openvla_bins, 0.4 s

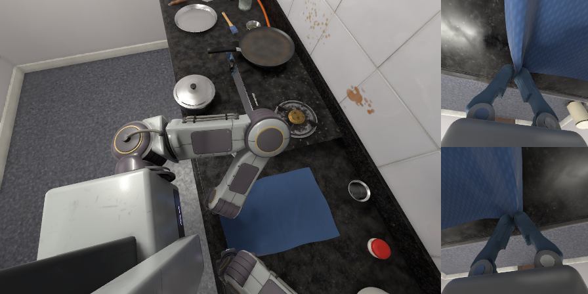R 32 390 604, -1 37 93, 25 90 -35, 1. L -14 220 669, -1 36 93, 25 90 -35, 2. Base. Camera 739, 0 -36 -93

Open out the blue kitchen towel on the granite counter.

118 134 136 128 129 128 0 118 133 136 128 129 128 0 128 128 128
